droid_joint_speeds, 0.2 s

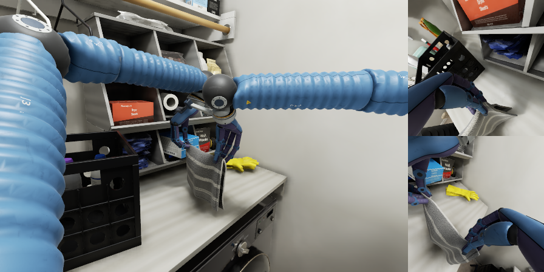R joints 118 13 -95 101 -99 100 -55, 652 126 207, 9 14 -99, 79 -61 -1, 4, tips 15 22 145, 23 40 142, 8 41 141, -11 42 137. L joints 129 30 -124 83 112 -106 158, 774 248 209, 14 -15 -98, 44 -88 20, 2, tips 14 -29 144, 24 -45 143, 7 -46 143, -10 -42 138. Torso joints 461. Camera 26 175 432, 97 1 -24, 2 -100 5

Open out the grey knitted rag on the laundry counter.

[0.00, 0.00, 0.00, 0.00, 0.00, 0.00, 0.00, 1.00, 0.000, 0.000, 0.000, 0.000, 0.000, 0.000, 0.000, 0.000, 0.000, 0.000, 0.000, 0.000, 0.00, 0.00, 0.00, 0.00, 0.00, 0.00, 0.00, 1.00, 0.000, 0.000, 0.000, 0.000, 0.000, 0.000, 0.000, 0.000, 0.000, 0.000, 0.000, 0.000, 0.000]
